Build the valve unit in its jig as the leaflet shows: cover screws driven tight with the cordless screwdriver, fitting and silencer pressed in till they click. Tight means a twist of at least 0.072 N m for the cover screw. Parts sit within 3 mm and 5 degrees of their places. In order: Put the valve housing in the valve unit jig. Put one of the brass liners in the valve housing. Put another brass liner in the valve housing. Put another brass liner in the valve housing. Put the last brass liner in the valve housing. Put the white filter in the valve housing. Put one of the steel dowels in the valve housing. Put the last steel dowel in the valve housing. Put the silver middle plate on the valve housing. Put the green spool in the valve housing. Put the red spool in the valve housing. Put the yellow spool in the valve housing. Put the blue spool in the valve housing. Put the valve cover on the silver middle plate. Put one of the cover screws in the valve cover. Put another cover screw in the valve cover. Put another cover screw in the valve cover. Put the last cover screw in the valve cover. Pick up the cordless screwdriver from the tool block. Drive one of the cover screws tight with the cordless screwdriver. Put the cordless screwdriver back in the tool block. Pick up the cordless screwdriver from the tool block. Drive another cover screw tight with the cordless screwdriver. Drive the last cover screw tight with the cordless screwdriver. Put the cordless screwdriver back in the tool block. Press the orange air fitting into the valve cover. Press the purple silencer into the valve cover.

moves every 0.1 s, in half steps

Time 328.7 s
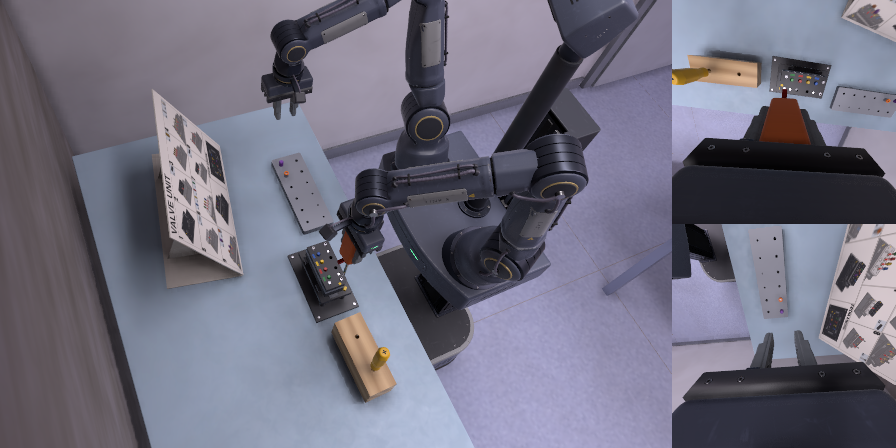C559 R499768481500600500409500459029e568683510 L541768390497600499454500589043e614678389

L503484497
L498488496501500496500
hold
hold
hold
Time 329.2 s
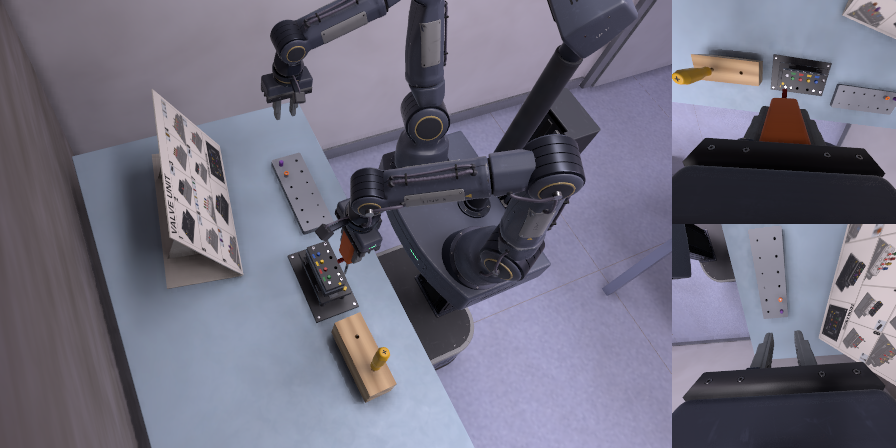C559 R499768481500600500409500459029e568683510 L540766389500600500454500589043e613678389

hold
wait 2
L505498488
L510500477
L519502458500500503500
L520504445
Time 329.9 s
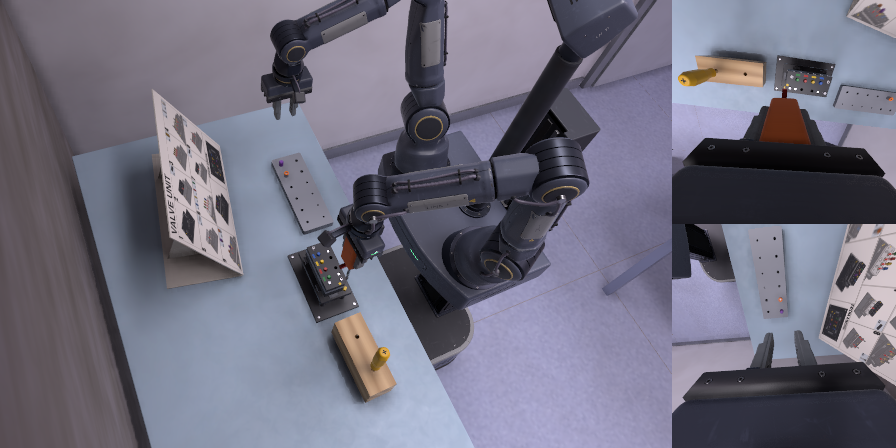C559 R499768481500600500409500459029e568683510 L542766385499600500454500589043e615678386

L521504438
L522504437499500501500
R503498500 L522506437
L521510441499500501500
L519520444
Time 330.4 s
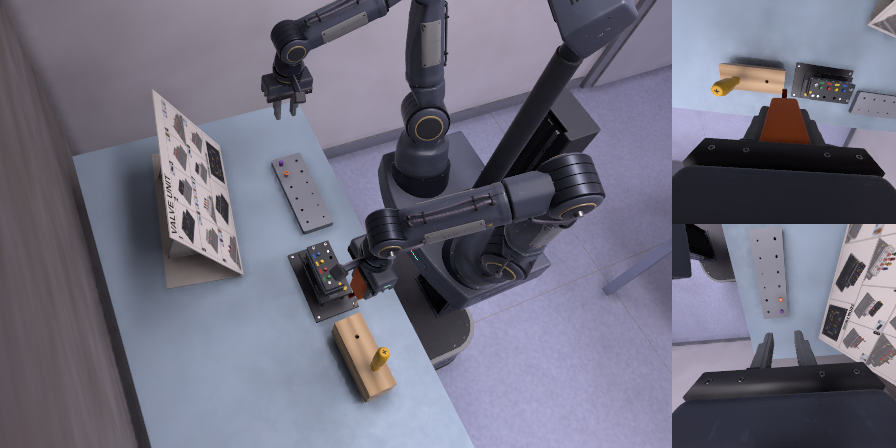C559 R500768481500600500409500459029e568683510 L547769369498600499454500589043e619678380

L519530450499500501500
L518540459
L515546468
L509540481
L507528493
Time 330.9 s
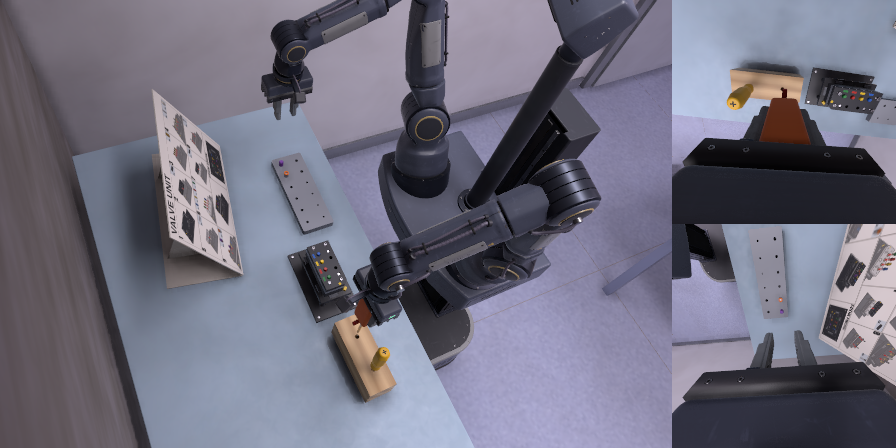C559 R500768481500600500409500459029e568683510 L550780359497600499454500589043e615679378

L504512498
L503502500
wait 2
L503498500
L503500500
L503504500
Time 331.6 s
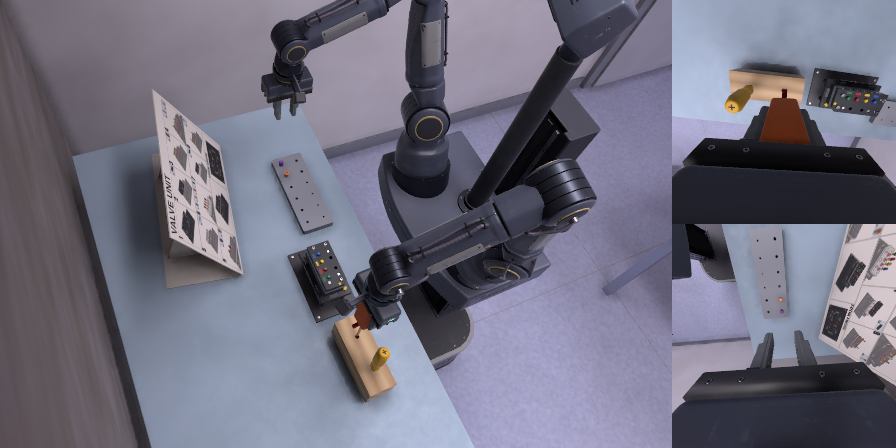C559 R500768481500600500409500459029e568683510 L551782358497600499454500589043e614680378

L503506500
L501508501
L501508501
L501508501
L503506500
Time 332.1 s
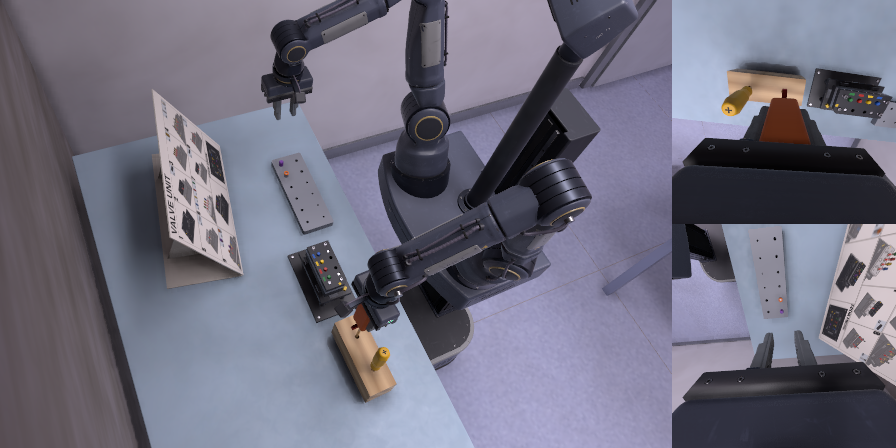C559 R500768481500600500409500459029e568683510 L550785358497600499455500589043e612680378

L503508500e492502506
L503508500e492502506
L501508501e492502503
L503508500501500501500e492500500
L503508500e492502500
